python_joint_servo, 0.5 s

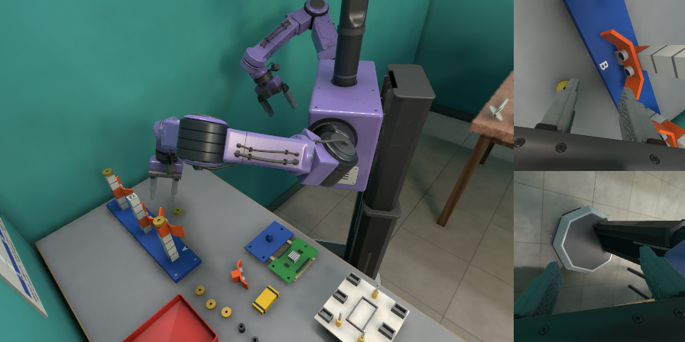R joints 151 59 36 136 -9 -108 10, 255 -222 191, -49 -1 -87, -86 16 48, 94. L joints 119 30 48 97 -62 -86 18, 560 219 108, 20 33 -92, 89 34 31, 50. Torso joints 714. Base. Camera 86 804 758, 21 -74 -64, -97 -22 -6
right.servo_j([2.639, 1.027, 0.622, 2.377, -0.165, -1.888, 0.168])
right.gripper.move(0.094)
left.servo_j([2.085, 0.516, 0.830, 1.689, -1.081, -1.507, 0.318])
left.gripper.move(0.050)
torso.move(0.714)
base.move(0.000, 0.000, 0.000)

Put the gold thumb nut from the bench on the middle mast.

right.servo_j([2.640, 1.028, 0.621, 2.377, -0.166, -1.889, 0.168])
left.servo_j([1.984, 0.590, 0.849, 1.590, -0.836, -1.310, 0.601])
